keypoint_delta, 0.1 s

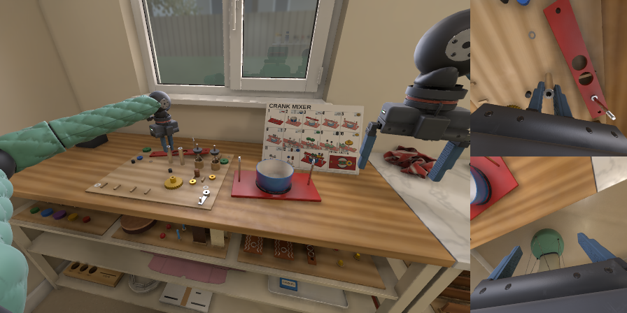R 323 196 314, 0 100 0, 93 0 -37, 110. L -305 372 764, 0 100 0, 67 0 75, 19. Base. Camera 457, 0 48 88, 100 0 0

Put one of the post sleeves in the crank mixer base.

R500500500 L499478500498500495504500502
